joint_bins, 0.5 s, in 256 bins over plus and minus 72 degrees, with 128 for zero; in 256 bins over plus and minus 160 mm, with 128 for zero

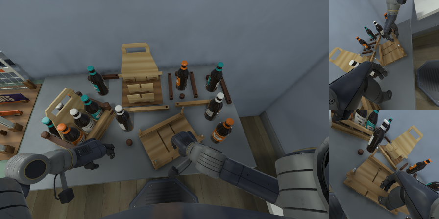R joints -74 -37 20 122 -12 -57 43, 278 -84 76, 0 0 -100, 92 38 0, 15, tips 15 30 124, 24 61 125, 7 61 125, -10 43 56, -22 42 51. L joints -55 -58 47 128 64 -54 -44, 249 203 132, -1 0 -100, -58 81 0, 41, tips 15 -19 125, 24 -75 125, 6 -74 125, -10 -40 66, -21 -39 59. Torso joints 709. Base. Head -6 60. Camera 97 -6 733, 49 -5 -87, -10 -99 0

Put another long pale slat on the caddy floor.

129 128 126 124 126 132 130 0 128 128 128 128 128 128 128 128 128 128 128 128 128 128 128 128 128 128 128 128 128 128 109 128 128 128 128 128 128 128 128 128 128 128 128 128 128 128 128 128 128 128 128 128
